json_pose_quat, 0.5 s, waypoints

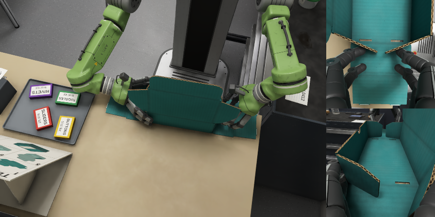R 520 -64 27, -11 96 -26, 99 13 5, 126, tips 19 -68 148, 18 91 136, -18 85 141, -18 -71 148. L 506 179 37, 4 -42 -91, -100 -9 0, 54, tips 17 35 147, 18 -35 146, -18 -36 147, -18 36 147. Base. Camera 965 71 841, -45 -11 -88, -27 96 2
{"right": {"position": [0.520, -0.064, 0.027], "rotation": [0.444, -0.512, -0.607, -0.416], "gripper": 0.126, "thumb": [0.019, -0.068, 0.148], "index": [0.018, 0.091, 0.136], "middle": [-0.018, 0.085, 0.141], "ring": [-0.018, -0.071, 0.148]}, "left": {"position": [0.506, 0.179, 0.037], "rotation": [0.144, 0.721, -0.658, 0.160], "gripper": 0.054, "thumb": [0.017, 0.035, 0.147], "index": [0.018, -0.035, 0.146], "middle": [-0.018, -0.036, 0.147], "ring": [-0.018, 0.036, 0.147]}, "base": [0.000, 0.000, 0.000]}

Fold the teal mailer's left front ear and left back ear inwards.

{"right": {"rotation": [0.444, -0.512, -0.605, -0.417], "thumb": [0.019, -0.067, 0.149], "index": [0.018, 0.091, 0.137], "middle": [-0.018, 0.072, 0.146], "ring": [-0.018, -0.058, 0.151]}, "left": {"position": [0.507, 0.137, 0.040], "rotation": [0.145, 0.723, -0.656, 0.160], "gripper": 0.053, "index": [0.019, -0.034, 0.146]}}
